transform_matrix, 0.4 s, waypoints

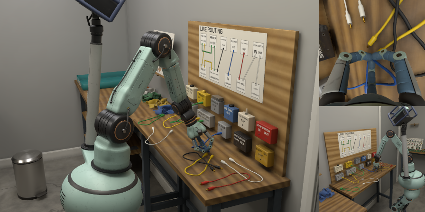R 434 71 25, 39 -32 -86, -67 54 -51, 0, tips 0 -6 135, 8 3 133, -8 4 133. Base. Camera -280 -1251 714, 32 90 -29, 94 -35 -2
matrix: -0.629 -0.670 0.394 0.434 -0.777 0.543 -0.318 0.071 -0.001 -0.506 -0.862 0.025; gripper: 0.000; thumb: 0.000 -0.006 0.135; index: 0.008 0.003 0.133; middle: -0.008 0.004 0.133
base: 0.000 0.000 0.000

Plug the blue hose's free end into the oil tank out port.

matrix: -0.578 -0.700 0.419 0.433 -0.816 0.493 -0.301 0.104 0.004 -0.516 -0.856 0.016; thumb: 0.000 0.003 0.127; index: -0.004 -0.002 0.125; middle: 0.003 -0.002 0.125
